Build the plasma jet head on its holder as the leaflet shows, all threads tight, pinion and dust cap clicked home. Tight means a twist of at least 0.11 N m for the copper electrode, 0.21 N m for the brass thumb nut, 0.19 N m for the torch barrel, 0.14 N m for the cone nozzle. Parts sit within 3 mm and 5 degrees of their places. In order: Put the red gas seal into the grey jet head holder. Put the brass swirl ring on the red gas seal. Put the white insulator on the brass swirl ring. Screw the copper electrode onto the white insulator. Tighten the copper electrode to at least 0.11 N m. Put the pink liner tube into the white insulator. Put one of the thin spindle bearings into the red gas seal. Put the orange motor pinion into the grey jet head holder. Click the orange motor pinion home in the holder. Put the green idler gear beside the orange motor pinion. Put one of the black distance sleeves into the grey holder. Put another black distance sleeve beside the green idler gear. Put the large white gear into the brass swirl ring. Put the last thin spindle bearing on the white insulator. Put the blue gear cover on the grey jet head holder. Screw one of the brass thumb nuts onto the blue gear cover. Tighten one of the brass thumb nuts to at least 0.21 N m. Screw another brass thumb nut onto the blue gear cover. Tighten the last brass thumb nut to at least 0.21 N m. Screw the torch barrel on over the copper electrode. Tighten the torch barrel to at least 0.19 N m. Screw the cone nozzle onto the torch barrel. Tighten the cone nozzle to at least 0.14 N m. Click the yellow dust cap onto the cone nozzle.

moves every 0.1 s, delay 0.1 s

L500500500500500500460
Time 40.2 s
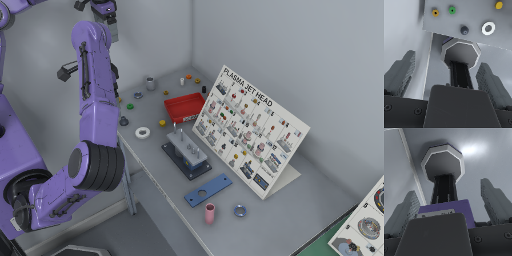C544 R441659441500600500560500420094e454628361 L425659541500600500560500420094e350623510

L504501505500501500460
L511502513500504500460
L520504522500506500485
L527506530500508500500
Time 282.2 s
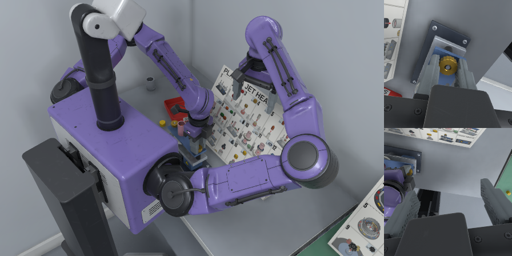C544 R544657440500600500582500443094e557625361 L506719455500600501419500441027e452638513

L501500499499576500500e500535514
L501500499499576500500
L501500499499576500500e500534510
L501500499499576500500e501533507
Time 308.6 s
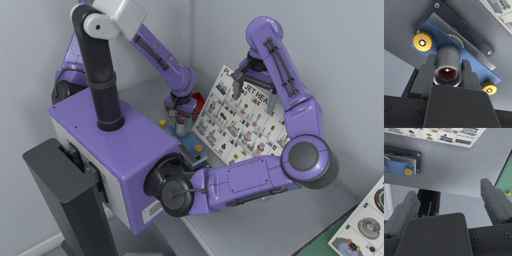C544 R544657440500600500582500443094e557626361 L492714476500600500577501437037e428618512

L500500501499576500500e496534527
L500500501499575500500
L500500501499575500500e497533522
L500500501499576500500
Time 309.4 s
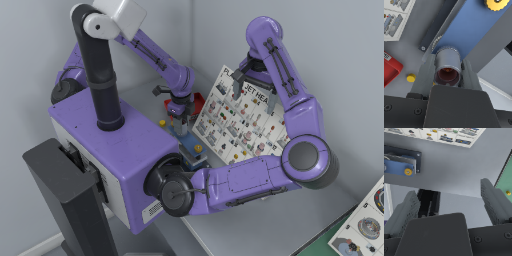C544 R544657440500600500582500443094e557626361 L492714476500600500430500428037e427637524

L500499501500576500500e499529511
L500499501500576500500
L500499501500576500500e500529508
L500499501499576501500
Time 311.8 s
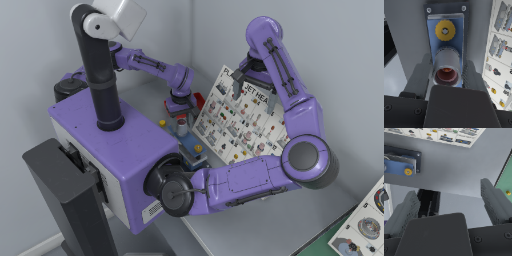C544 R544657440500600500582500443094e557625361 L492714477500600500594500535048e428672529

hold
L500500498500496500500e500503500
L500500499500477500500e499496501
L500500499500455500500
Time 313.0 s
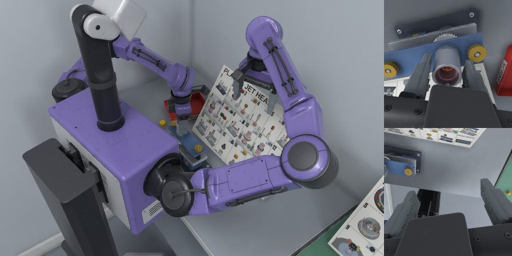C544 R544657440500600500582500443094e557626361 L492714476499600500461500592048e427657529

L500500500500424500500e498475497
L500500500501424500500
L500499500501424500500e500476495
L500499500501424500500
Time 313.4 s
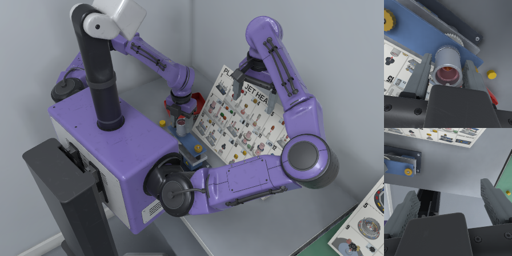C544 R544657440500600500582500443094e557625361 L492714476500600500406500534048e427649528

L500499500500424500500e499475493
L500499500500424500500
L500500500500424500500e500475491
L500500500500424500500
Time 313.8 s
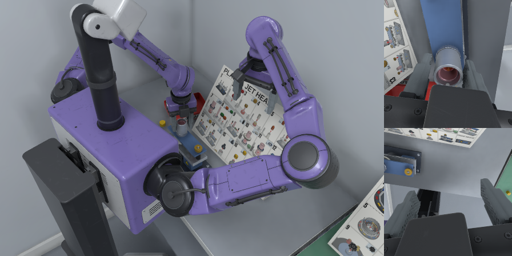C544 R544657440500600500582500443094e557626361 L492714476500600500412500453048e427640525

L500500500500424500500e500474489
L500499500500424500500
L500499500500424500500e501472486
L500499500500424500500
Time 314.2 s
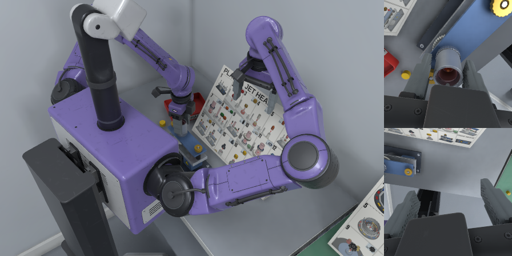C544 R544657440500600500582500443094e557625361 L493714476500600500475500403048e427632521

L499500500500425500500e502472482
L500500500500425500500
L500500500500424500500e503471478
L500499500500424500500
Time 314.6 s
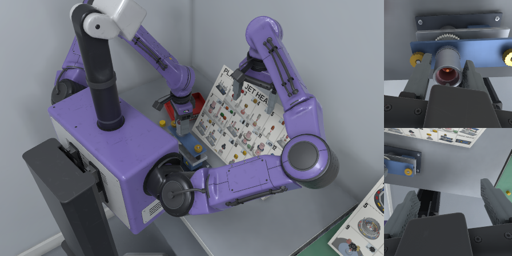C544 R544657440500600500582500443094e557625361 L492714476500600500563500422048e428622515

L500499500500424500500e504471473
L500499500500424500500
L500499501500424500500e505471467
L500499501500424500500
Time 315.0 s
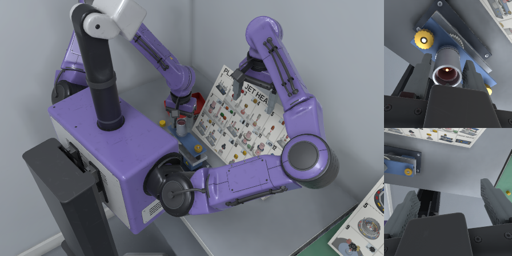C544 R544657440500600500582500443094e557625361 L492714476500600500600500494048e429612506

L500500501500424500500e506474462
L500500500500428500500
L500500500501448500500
L500499500501470500500
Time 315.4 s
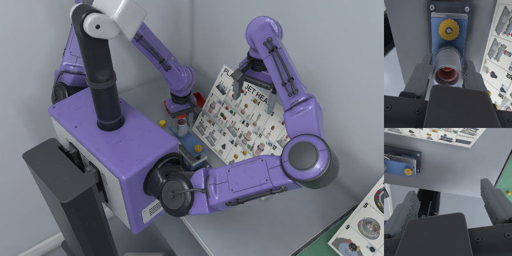C544 R544657440500600500582500443094e557625361 L492714476500600500582500557048e431604494

hold
hold
L500500501
hold
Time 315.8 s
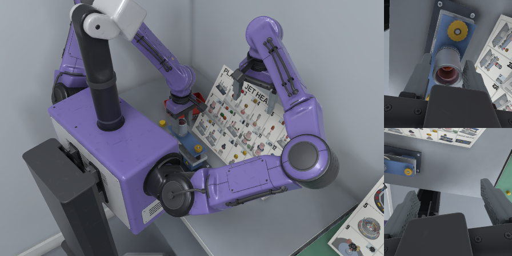C544 R544657440500600500582500443094e557625361 L492714476500600500575500566048e432603491

L500500500500500500460
L500500500500500500460
L500500500500500500460
L501500501500500500490
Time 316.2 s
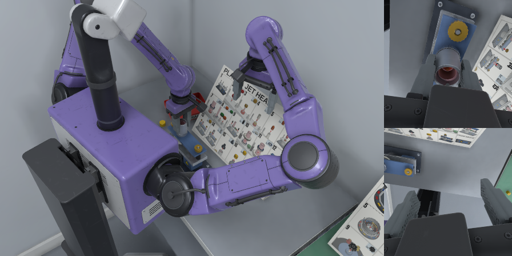C544 R544657440500600500582500443094e557625361 L492714476500600500575500566037e432603492

L500500501500504500490
L500500500500523500490
L500500500500545500500
L500500500499562500500e494520535
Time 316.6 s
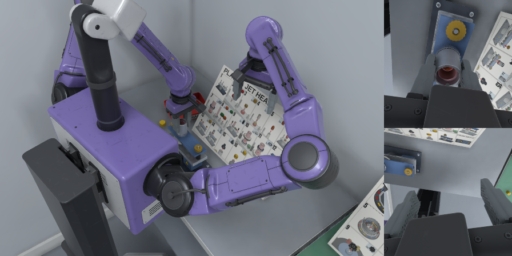C544 R544657440500600500582500443094e557626361 L492714476500600500591500542037e431605494

L500500500499570500500
L500500500499573500500e493529541
L500500500499574500500
L500500501499574500500e494533536
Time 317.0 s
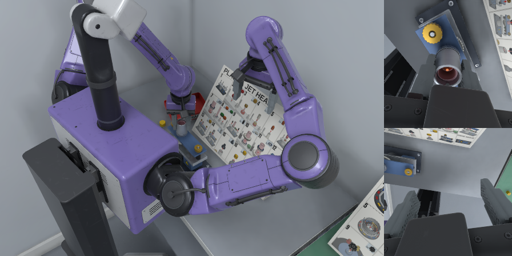C544 R544657440500600500582500443094e557625361 L492714476500600500597500475037e429612506

L500500501499575500500
L500500501499575500500e496534530
L500500501499575500500e497534527
L500500501500574500500e498534524
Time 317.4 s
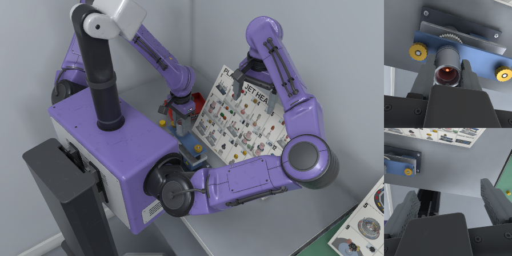C544 R544657440500600500582500443094e557625361 L492714476500600500547500412037e428622515

L500500501500574501500
L500500501500575500500e498532519
L500500501500575500500
L500500501500575500500e499530515
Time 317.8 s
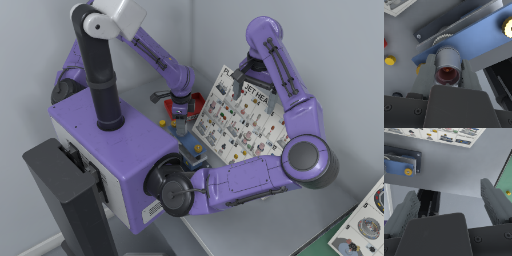C544 R544657440500600500582500443094e557625361 L492714476500600500469500405037e427632522

L500500501500575500500
L500500501500575500500e499528512
L500500501500575500500
L500500501500575500500e501528509
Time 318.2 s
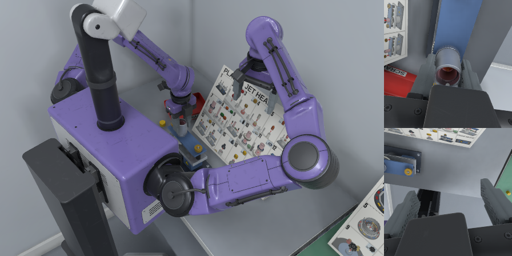C544 R544657440500600500582500443094e557625361 L492714476500600500405500468037e427641526

L500500501500575500500
L500500501500575500500e501528507
L500500501500575500500
L500500501500575500500e501527505
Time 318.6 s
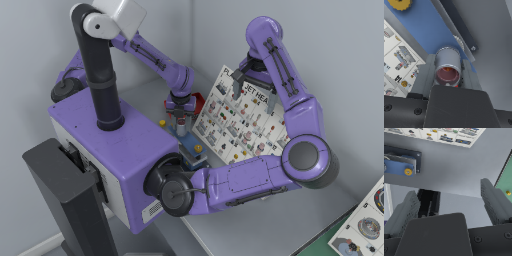C544 R544657440500600500582500443094e557625361 L492714476500600500412500547037e427649528

L500500501500575500500
L500500501500575500500e502526503
L500500501500575500500
L500500501500575500500e503526501
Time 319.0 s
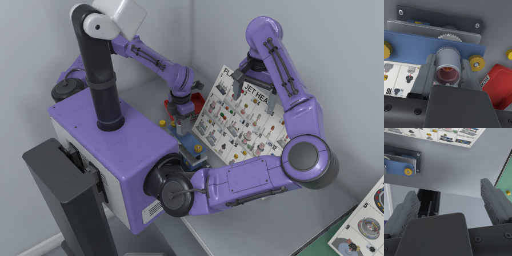C544 R544657440500600500582500443094e557626361 L492714476500600500474500596037e427657529

L500500501500575500500
L500500501500575500500e502526501
L500500501500575500500
L500500501500576500500e502528499
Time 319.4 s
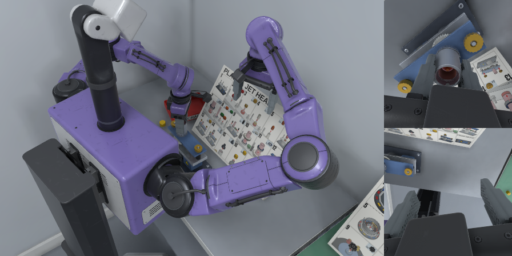C544 R544657440500600500582500443094e557626361 L492714476500600500550500586038e428665530

L500500501500573500500
L501500500500560500490
L500500501500542500490
L500500501499525500490
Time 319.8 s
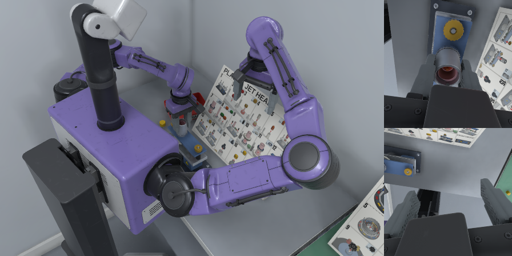C544 R544657440500600500582500443094e557625361 L492714476500600500589500546038e428671529

hold
hold
hold
hold
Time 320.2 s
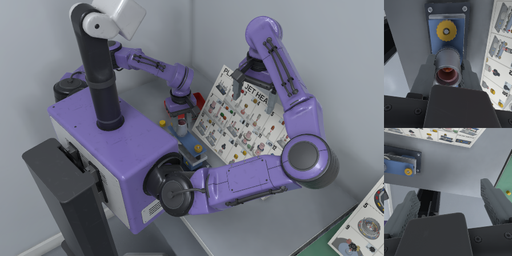C544 R544657440500600500582500443094e557625361 L492714476500600500593500537037e428672529

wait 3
L500500500500502500515
hold
hold
L500500499
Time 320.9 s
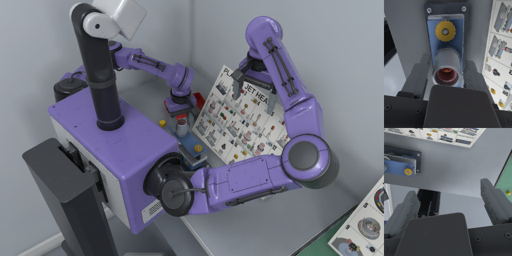C544 R544657440500600500582500443094e557625361 L492714477500600500593500536052e428672529

hold
hold
L500500499500488500500e501498500
L500500500500467500500
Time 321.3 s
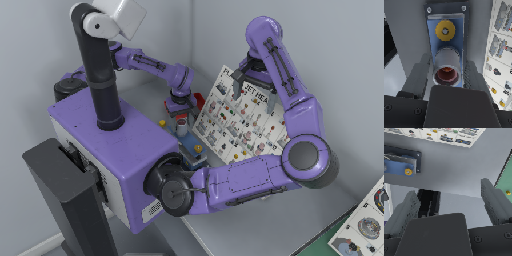C544 R544657440500600500582500443094e557625361 L492714476500600500593500538052e428672529

L500500500500447500500e498484502
L500500500500434500500
L500500500500429500500e499476500
L500500500500428500500
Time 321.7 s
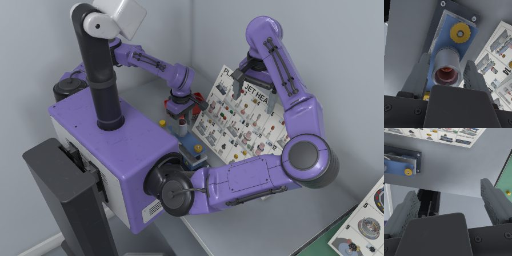C544 R544657440500600500582500443094e557625361 L492714476500600500553500585052e428666530

L500499500500427500500e498476500
L500499500500427500500
L500499500500427500500e499476498
L500499500500427500500
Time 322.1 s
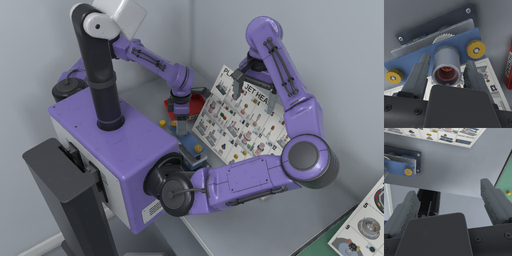C544 R544657440500600500582500443094e557625361 L492714477500600500476500597052e427658529

L500500500500427500500e499477497
L500500500500427500500
L500500500500427500500e499478496
L500499500500427500500
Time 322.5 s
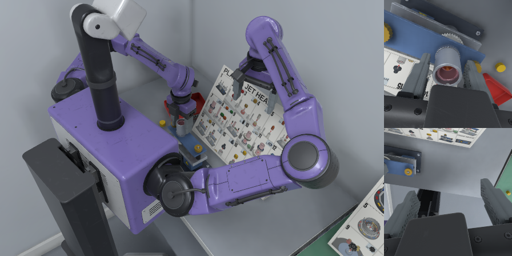C544 R544657440500600500582500443094e557625361 L492714476500600500414500551052e427650528

L499492500500439500500
L500479500500461500500
L498467504500478500500e490477495
L495459510500484501500e484479496
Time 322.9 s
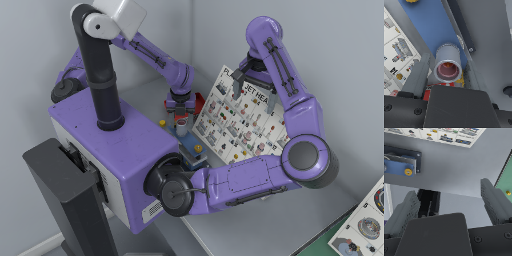C544 R544657440500600500582500443094e557625361 L492710477500600500400500500052e425642526

L489464520500483501500
L483477530500480501500
L478494538500478500500
L474508541500476500500
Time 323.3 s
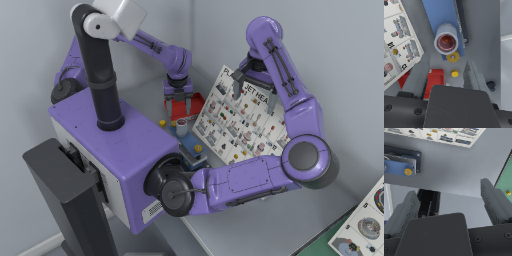C544 R544657440500600500582500443094e557625361 L488701485500600500402500480052e416639527

L472518541500476500500e455517505
L469523540500475501500e455521504
L467525538501476501500e454524502
L465526536501475501500
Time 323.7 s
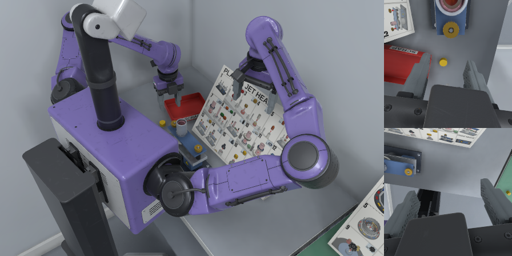C544 R544657440500600500582500443094e557625361 L479707498500600499411500454052e401645528

L463526533501475501500
L461526531500475500500
L460526528500476500500
L458526526500476500500
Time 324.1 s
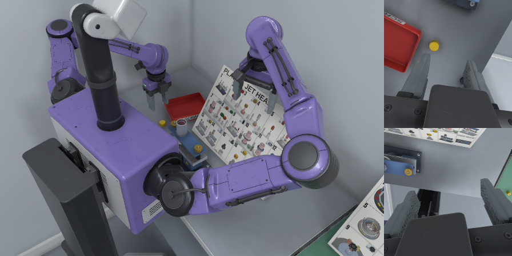C544 R544657440500600500582500443094e557626361 L467715508500600500427500432052e385653526

L456526523500476501500
L455525521501475501500
L454525518501475501500
L453526516501475501500
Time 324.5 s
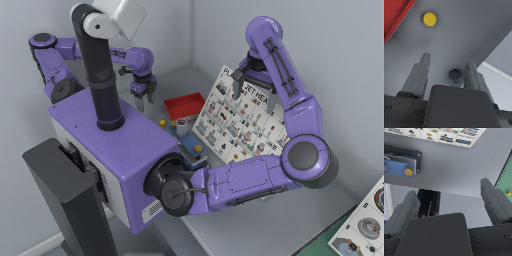C544 R544657440500600500582500443094e557625361 L452724516500600500450500413052e369663519

L452526513500475501500
L451526511500475501500
L453524509500477501500
L458521507500480501500
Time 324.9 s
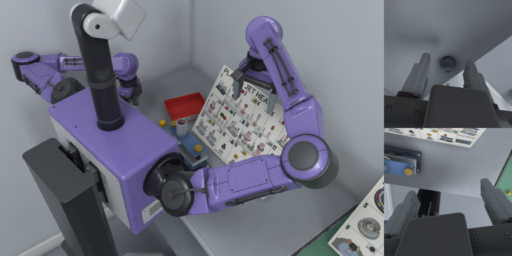C544 R544657440500600500582500443094e557625361 L438731519500600499472499404052e356673506

L468516504501485501500e478513467
L481510502
hold
L497501500500498500500
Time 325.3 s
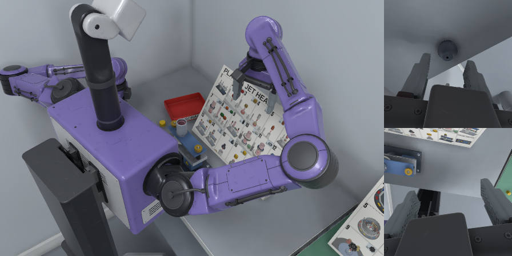C544 R544657440500600500582500443094e557626361 L430736520500600500485500401052e350676497

hold
L500500500
hold
L501505500
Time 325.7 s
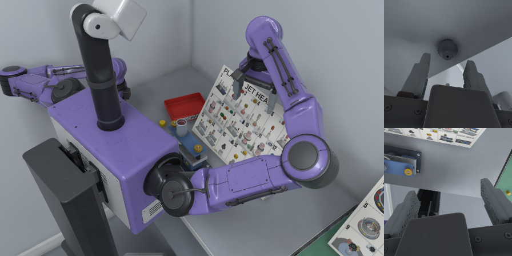C544 R544657440500600500582500443094e557626361 L430736520500600500486500401052e350677497

L502514501
L502523501
L501530500
L500531500
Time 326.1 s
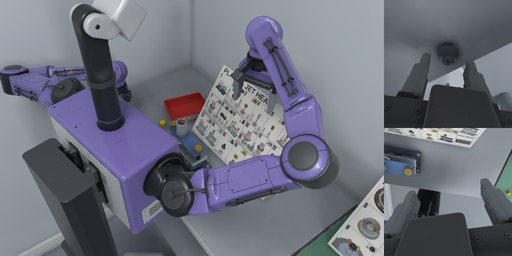C544 R544657440500600500582500443094e557626361 L431741521500600500486500401052e351676498

L499527499
L500519499
L500511500
hold
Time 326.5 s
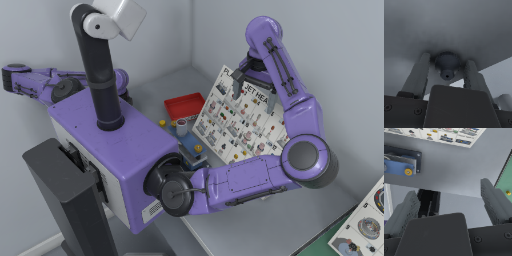C544 R544657440500600500582500443094e557626361 L431749520500600500486500401052e352676500

hold
hold
hold
L500500500500500500460
L500500500500500500460
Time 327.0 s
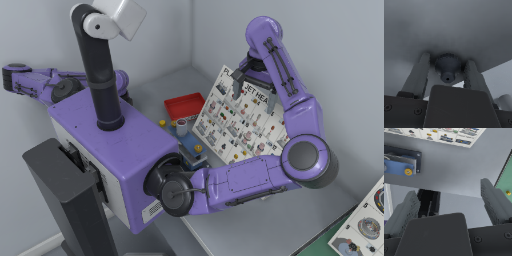C544 R544657440500600500582500443094e557626361 L431749520500600500486500401038e352676500

L500500500500500500460
L500500500500500500490
L500500500500500500490
L500500500500500500490
L500497500
L500492500
L500490500500490500500
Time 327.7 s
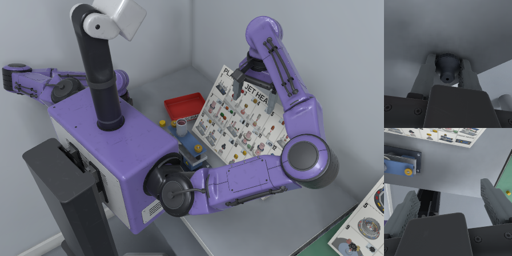C544 R544657440500600500582500443094e557626361 L431748521500600500486500401037e351676499

L500493499500471500500
L500496500500454500500
L500498500500443500500
L505494501500446500500
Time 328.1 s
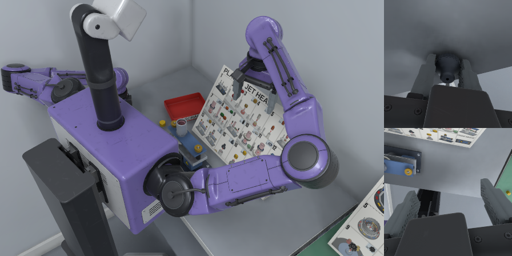C544 R544657440500600500582500443094e557626361 L431747520500600500525500403037e351675499

L512484503500457501500
L523476506500467501500
L533472508500473500500
L541472509500475500500
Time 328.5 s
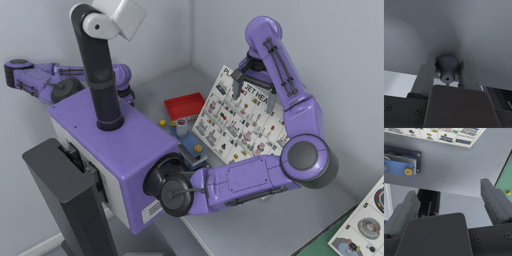C544 R544657440500600500582500443094e557625361 L436741522499600500563500422037e355672506

L546472508500475500500
L549473507500475500500
L550473504500475499500
L550473501501476499500
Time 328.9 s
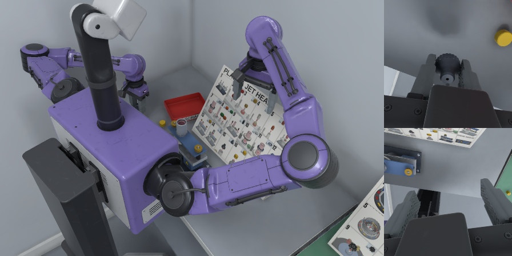C544 R544657441500600500582500443094e557625361 L451732524499600500582500442037e369664518

L549473497501476499500
L548473493500476500500
L547473489500475500500
L546473484500475500500
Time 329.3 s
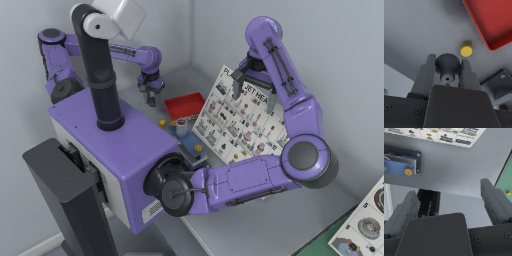C544 R544657440500600500582500443094e557625361 L466724523499600500594501466037e384655526

L544473478500475499500
L540473472500475499500
L536473467500475499500
L532473464500476500500e539470497
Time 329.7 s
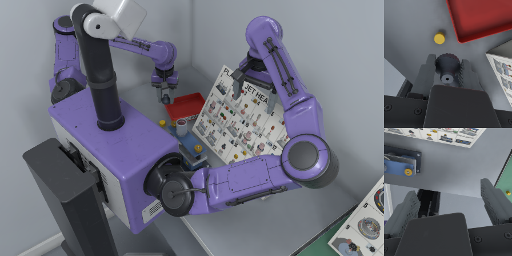C544 R544657441500600500582500443094e557625361 L480716515499600500600501493037e398645528

L528473460500476500500e535471495
L524473457500475500500e532471492
L520474455500475499500
L516474453500475500500
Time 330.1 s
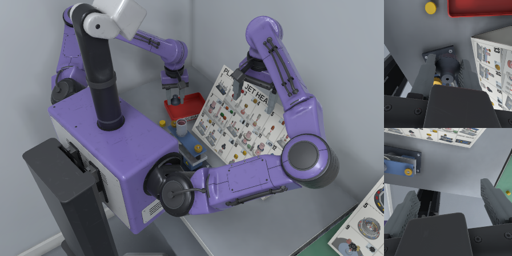C544 R544657441500600500582500443094e557625361 L488706500500600500597500523037e409636525

L513474452500476500500e524456476
L510478451500476500500e523450468
L508486450500475500500e523447460
L505498453499476500500e522450455
